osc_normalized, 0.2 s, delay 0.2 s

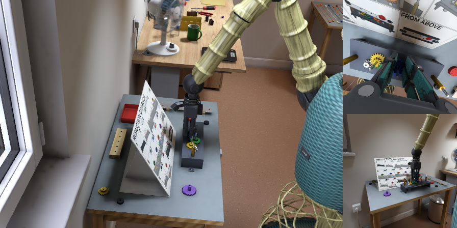R 585 -295 94, 0 1 -100, -27 -96 0, 22. Camera 1021 1069 1123, -21 -81 -55, -98 21 7

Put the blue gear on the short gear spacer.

[0.000, 0.000, 0.000, 0.000, 0.000, 0.000, 0.34]
